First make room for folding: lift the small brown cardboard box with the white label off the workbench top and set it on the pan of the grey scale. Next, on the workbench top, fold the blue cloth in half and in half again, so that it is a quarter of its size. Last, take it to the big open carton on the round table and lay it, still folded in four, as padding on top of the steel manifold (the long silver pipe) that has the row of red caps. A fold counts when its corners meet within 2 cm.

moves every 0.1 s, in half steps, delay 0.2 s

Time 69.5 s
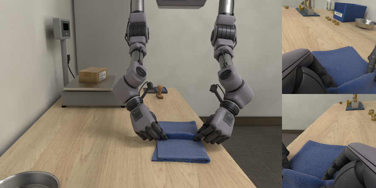C516 R519590426564577508502508400002t516530624i521550625m505544566r488541558l473538553e495507513 L548591424438577517518492598002t516472625i520452625m505456565r488459557l473462553e589508506

R502406489483500500500m500501498l500501499 L497406490483500500500r500498499l500499499
R501410474482500499500r500501499 L496410475481500502500l500499500
R499418458480500500500r500501499l500501499 L494418459481500502500l500499500
R497430437480500500500l500501499 L494430439481502502500
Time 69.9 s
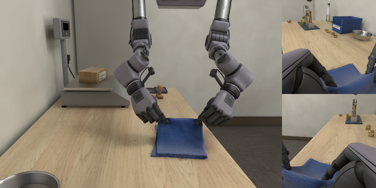C516 R519574426563578499502497400002t516530624i521550625m505544563r488542556l473539552e498514526 L548574424438578509518503598002t516471625i521451625m505455563r488457556l472461551e587514520

R496442425481498502500 L495442426481502502500
R496450418481498502500 L497450420481500502500
R496452418480500500500 L496454418480500503500
R493454418480502500500 L494456416481500502500
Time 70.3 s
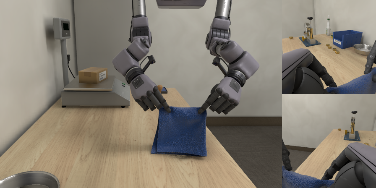C516 R518561412562578489503484401002t516530624i521550625m505545563r488543555l472540551e498512521 L547561411438578499518516597002t516470625i521451625m505455563r488457556l472460551e586512515

R492458420483500500500 L495458421481500502500
R496470445488500501500 L496468445
R498486477 L500488477
hold
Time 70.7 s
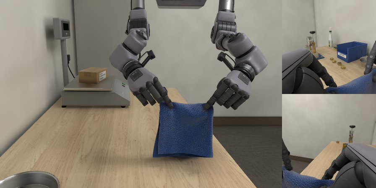C516 R517551396562576480503472404002t516531624i521550625m505545563r488543555l472540551e495503508 L546552394437577489518528594002t515470625i521451625m505455563r488457556l472460551e587504502

hold
hold
hold
R501502502
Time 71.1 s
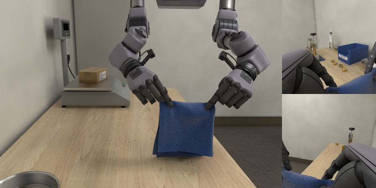C516 R517551395562576479503471404002t516531624i521550625m505545563r488543555l472540551e495501505 L546551393437577489518529594002t515470625i521451625m505455563r488457556l472460551e587503499

hold
hold
hold
hold
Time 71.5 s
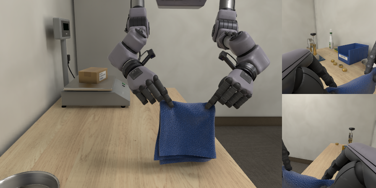C516 R517551395562576479503471404002t516531624i521550625m505545563r488543555l472540551e495501505 L546551393437577489518529594002t515470625i521451625m505455563r488457556l472460551e587503499

hold
hold
hold
hold
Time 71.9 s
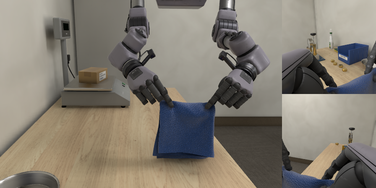C516 R517551395562576479503471404002t516531624i521550625m505545563r488543555l472540551e495501505 L546551393437577489518529594002t515470625i521451625m505455563r488457556l472460551e587503499

hold
hold
hold
hold
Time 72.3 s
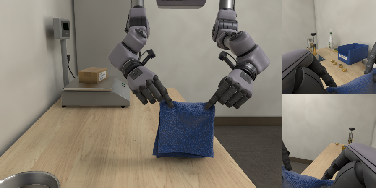C516 R517551395562576479503471404002t516531624i521550625m505545563r488543555l472540551e495501505 L546551393437577489518529594002t515470625i521451625m505455563r488457556l472460551e587503499

hold
hold
hold
hold
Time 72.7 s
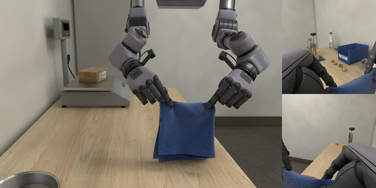C516 R517551395562576479503471404002t516531624i521550625m505545563r488543555l472540551e495501505 L546551393437577489518529594002t515470625i521451625m505455563r488457556l472460551e587503499

hold
hold
hold
hold
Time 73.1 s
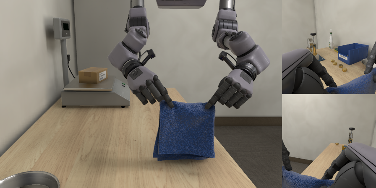C516 R517551395562576479503471404002t516531624i521550625m505545563r488543555l472540551e495501505 L546551393437577489518529594002t515470625i521451625m505455563r488457556l472460551e587503499

hold
hold
hold
hold
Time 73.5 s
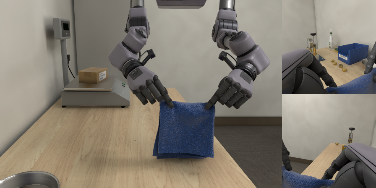C516 R517551395562576479503471404002t516531624i521550625m505545563r488543555l472540551e495501505 L546551393437577489518529594002t515470625i521451625m505455563r488457556l472460551e587503499

hold
hold
hold
hold
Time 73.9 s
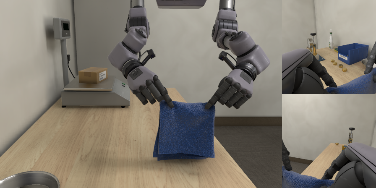C516 R517551395562576479503471404002t516531624i521550625m505545563r488543555l472540551e495501505 L546551393437577489518529594002t515470625i521451625m505455563r488457556l472460551e587503499

R503518528496500501500 L501516527496500501500
R504534555493500500500 L502534556491498502500
R506544581494500499500 L504544582
R506532578 L505534579
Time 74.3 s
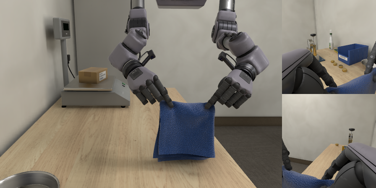C516 R517552397561576477503469405002t516531624i521550625m505545563r488543555l472540551e495503507 L546553395436576487518531593002t515470625i521451625m505455563r488457556l472460551e587504501

R507524575 L505522574
R506526578 L505526576
R504532578 L504530578
R504534572 L503534573
